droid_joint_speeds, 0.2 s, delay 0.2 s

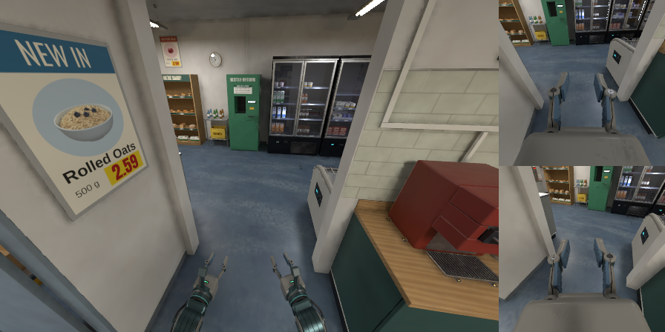R joints 4 8 -17 138 -3 -55 7, 498 -122 209, 97 24 -11, 24 -97 6, 43. L joints 4 8 -17 139 -2 -55 7, 497 122 211, 97 -24 -10, -25 -97 -6, 44. Torso joints 410. Base. Head 0 29. Camera 90 0 861, 88 0 -48, 0 -100 0

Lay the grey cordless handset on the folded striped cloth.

[0.00, 0.00, 0.00, 0.00, 0.01, 0.00, 0.00, 0.55, 0.00, 0.00, 0.00, 0.00, -0.01, 0.00, 0.00, 0.55, 0.000, 0.021, -0.001, 0.00, 0.00, 0.00]
